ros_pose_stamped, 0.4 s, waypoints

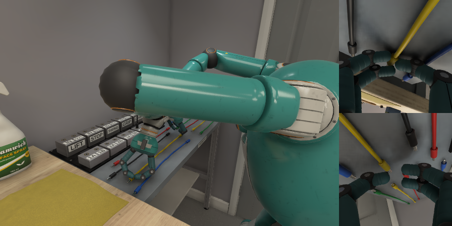R 461 -93 883, 4 -51 -86, 89 -36 26, 16, tips 0 -17 129, 12 16 131, -12 16 131. L 437 276 856, 4 50 -87, -90 -35 -25, 1, tips 0 8 130, 12 -14 132, -12 -7 129. Base. Camera 101 671 1262, 45 -83 -33, -88 -48 3
right_pose: {position: {x: 0.4607, y: -0.0935, z: 0.8825}, orientation: {x: 0.816, y: 0.513, z: -0.122, w: 0.237}}
right_gripper: {position: 0.0160}
right_thumb: {thumb_x: 0.0000, thumb_y: -0.0169, thumb_z: 0.1293}
right_index: {index_x: 0.0115, index_y: 0.0163, index_z: 0.1309}
right_middle: {middle_x: -0.0115, middle_y: 0.0160, middle_z: 0.1307}
left_pose: {position: {x: 0.4373, y: 0.2757, z: 0.8564}, orientation: {x: -0.814, y: 0.521, z: 0.120, w: 0.229}}
left_gripper: {position: 0.0014}
left_thumb: {thumb_x: 0.0000, thumb_y: 0.0080, thumb_z: 0.1299}
left_index: {index_x: 0.0115, index_y: -0.0141, index_z: 0.1319}
left_middle: {middle_x: -0.0115, middle_y: -0.0070, middle_z: 0.1292}
base: {forward: 0.0000, left: 0.0000, turn_left: 0.000}

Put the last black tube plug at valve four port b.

right_pose: {position: {x: 0.5022, y: -0.0748, z: 0.8892}, orientation: {x: 0.816, y: 0.515, z: -0.117, w: 0.234}}
right_gripper: {position: 0.0164}
right_thumb: {thumb_x: 0.0000, thumb_y: -0.0165, thumb_z: 0.1287}
right_index: {index_x: 0.0115, index_y: 0.0162, index_z: 0.1310}
right_middle: {middle_x: -0.0115, middle_y: 0.0165, middle_z: 0.1303}
left_pose: {position: {x: 0.4376, y: 0.2758, z: 0.8566}, orientation: {x: -0.815, y: 0.520, z: 0.117, w: 0.226}}
left_gripper: {position: 0.0136}
left_thumb: {thumb_x: 0.0000, thumb_y: 0.0156, thumb_z: 0.1298}
left_index: {index_x: 0.0115, index_y: -0.0189, index_z: 0.1320}
left_middle: {middle_x: -0.0115, middle_y: -0.0137, middle_z: 0.1301}
base: {forward: 0.0002, left: 0.0000, turn_left: 0.000}
